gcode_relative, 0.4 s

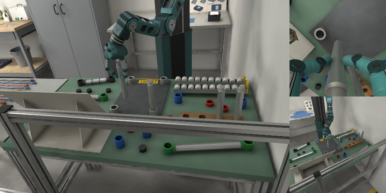R 291 -506 207, 0 1 -100, 28 96 1, 22, tips 0 -20 152, 16 9 152, -17 10 152. Base. Camera 1191 -718 664, -79 28 -54, 39 91 -11

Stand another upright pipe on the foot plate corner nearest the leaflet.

G91 G1 X-6.0 Y-54.2 Z-26.6 A-0.1 B0.1 C1.7 S7.2
